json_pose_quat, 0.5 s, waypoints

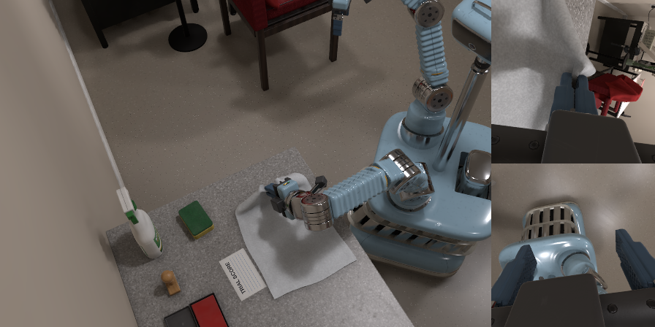R 425 -202 961, 0 0 -100, 0 -100 0, 94. L 442 519 982, 68 -43 -59, 41 -44 80, 6. Camera 166 1154 2188, 26 -48 -84, -94 -34 -10
{"right": {"position": [0.425, -0.202, 0.961], "rotation": [0.000, 1.000, 0.000, -0.001], "gripper": 0.094}, "left": {"position": [0.442, 0.519, 0.982], "rotation": [0.380, 0.810, 0.370, 0.248], "gripper": 0.006}}

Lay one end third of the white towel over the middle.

{"right": {"position": [0.425, -0.203, 0.961]}, "left": {"position": [0.425, 0.538, 0.987], "rotation": [0.483, 0.749, 0.353, 0.285], "gripper": 0.004}}
